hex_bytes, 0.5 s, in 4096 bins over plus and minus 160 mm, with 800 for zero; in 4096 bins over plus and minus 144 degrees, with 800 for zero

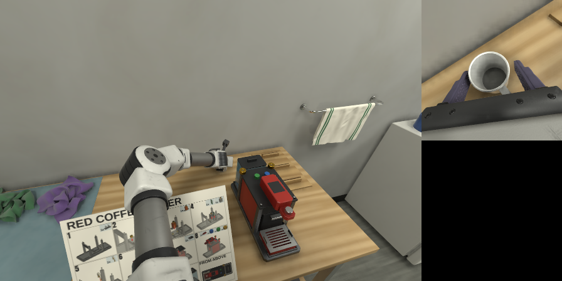R 56 636 729, 11 68 72, 99 0 -14, 82. Base. Camera 680, 0 57 82, 100 0 0

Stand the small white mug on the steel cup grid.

7FB8048068008008009E6800800800
